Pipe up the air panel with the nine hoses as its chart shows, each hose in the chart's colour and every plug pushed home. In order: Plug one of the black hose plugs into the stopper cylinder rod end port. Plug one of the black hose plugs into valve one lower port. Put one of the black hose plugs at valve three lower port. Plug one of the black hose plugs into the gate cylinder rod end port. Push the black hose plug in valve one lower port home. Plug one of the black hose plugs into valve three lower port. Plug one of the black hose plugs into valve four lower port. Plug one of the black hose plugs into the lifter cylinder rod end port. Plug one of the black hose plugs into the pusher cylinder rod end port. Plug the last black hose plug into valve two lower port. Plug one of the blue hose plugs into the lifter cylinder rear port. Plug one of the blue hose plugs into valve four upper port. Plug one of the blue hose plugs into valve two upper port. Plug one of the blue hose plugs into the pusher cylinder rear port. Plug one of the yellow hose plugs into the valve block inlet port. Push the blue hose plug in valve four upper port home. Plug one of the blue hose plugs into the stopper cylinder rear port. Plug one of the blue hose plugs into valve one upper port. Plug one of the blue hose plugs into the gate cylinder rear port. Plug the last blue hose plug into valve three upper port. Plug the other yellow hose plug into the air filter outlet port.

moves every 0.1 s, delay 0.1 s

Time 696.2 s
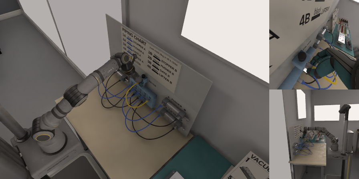C549 R507707451509589544563529428017t514524604i518553604m505554605e433665389

Ri500499500
Rt499500501i500500501m499501500
Rt498501501i500501501m498500500
Rt499503499i500501500m498498499
Rt499502500i500499500m499497500
Rt500505500i500496500m500495500
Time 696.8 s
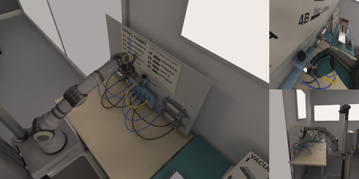C549 R507707451509589545563529428016t513525604i518554605m503554605e433665389

Rt499503500m500495500
Rt500504500i500496500m500495500
Rt500501500i500499500m500499500
R500500500t501514496i500491497m500496498
Rt503526488i499483493m501491495
Rt504533482i499478489m501488493
Rt504531483
Rt504531483i499478489m500487494
